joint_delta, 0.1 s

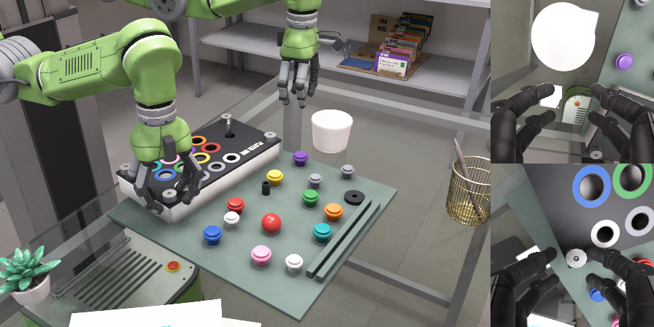R joints -8 -29 78 61 55 -142 3, 445 -144 70, 0 0 -100, 49 87 0, 33, tips 19 -25 147, 18 25 147, -18 24 147, -18 -24 147. L joints 4 -19 88 42 123 143 -142, 495 229 119, 0 0 -100, 16 -99 0, 40, tips 19 28 147, 18 -28 147, -18 -28 147, -18 28 147. Torso joints 647. Base. Camera 912 -600 551, -47 69 -55, 84 55 -2

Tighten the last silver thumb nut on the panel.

R492535455524522470268499i500500500m500500500 L500500500500500500500499i500500500m500501500r500500500
